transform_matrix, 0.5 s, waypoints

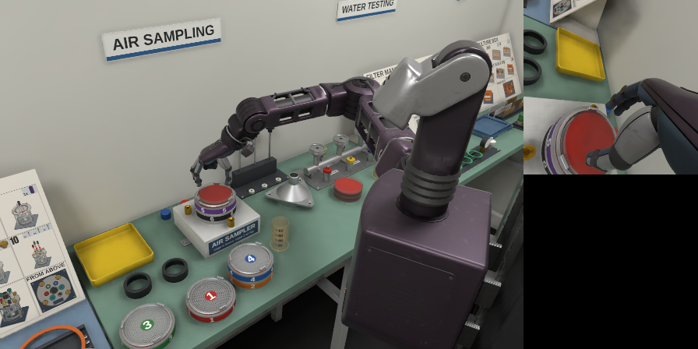R 526 -188 942, 1 -4 -100, 90 45 -1, 57, tips 13 7 104, 20 75 105, 5 77 105, -8 34 56, -18 32 50. Base. Camera 47 478 1487, 39 -75 -54, -88 -47 1
matrix: -0.445 0.895 0.011 0.526 0.894 0.446 -0.037 -0.188 -0.038 -0.006 -0.999 0.942; gripper: 0.057; thumb: 0.013 0.007 0.104; index: 0.020 0.075 0.105; middle: 0.005 0.077 0.105; ring: -0.008 0.034 0.056; little: -0.018 0.032 0.050
base: 0.000 0.000 0.000

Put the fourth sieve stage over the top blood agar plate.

matrix: -0.521 0.831 -0.195 0.465 0.854 0.502 -0.140 -0.124 -0.019 -0.240 -0.971 0.917; gripper: 0.026; thumb: 0.013 0.021 0.105; index: 0.020 0.059 0.105; middle: 0.006 0.058 0.105; ring: -0.009 0.034 0.055; little: -0.018 0.032 0.051
